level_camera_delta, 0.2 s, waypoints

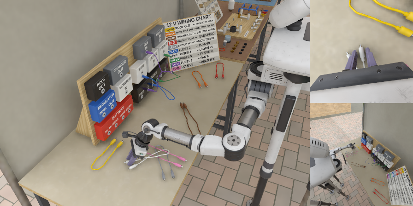R -167 1035 898, -50 86 -10, -20 0 98, 26. Base. Camera 1051, -3 61 79, 100 4 0

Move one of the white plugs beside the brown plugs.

R500500500500500500477 B500500500
